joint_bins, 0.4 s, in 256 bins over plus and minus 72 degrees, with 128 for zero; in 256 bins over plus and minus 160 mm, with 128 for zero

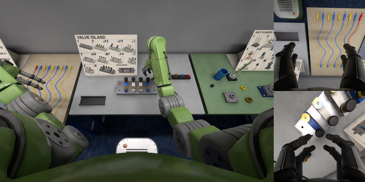R joints -12 19 27 70 112 157 76, 562 -93 118, 0 0 -100, 67 74 0, 38, tips 19 -29 147, 18 25 147, -18 19 147, -18 -20 147. L joints 50 13 82 20 66 -155 -74, 402 576 252, 0 0 -100, 0 100 0, 126, tips 18 74 147, 18 -74 147, -18 -74 147, -18 74 147. Torso joints 782. Base. Head 0 62. Camera 98 3 760, 47 0 -88, 0 -100 0

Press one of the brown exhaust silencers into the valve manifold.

140 133 131 116 139 115 80 69 128 132 128 128 127 128 128 128 128 128 127 128 128 128 128 128 128 128 128 255 128 128 128 128 128 128 128 128 128 128 128 128 128 128 128 128 128 128
